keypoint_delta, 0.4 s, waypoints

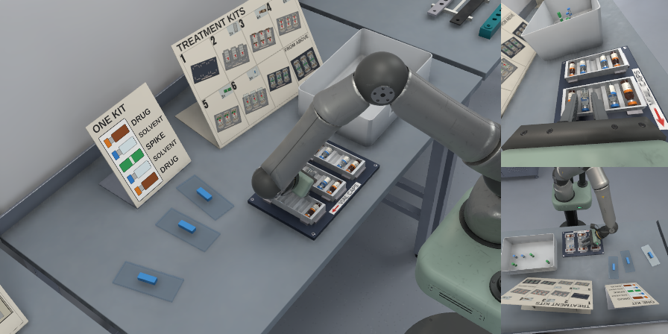R 60 1271 1193, 39 62 69, 77 19 -61, 24. Camera 1312, -4 72 69, 100 6 0

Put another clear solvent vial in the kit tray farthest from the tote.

R527437521465512500479513504
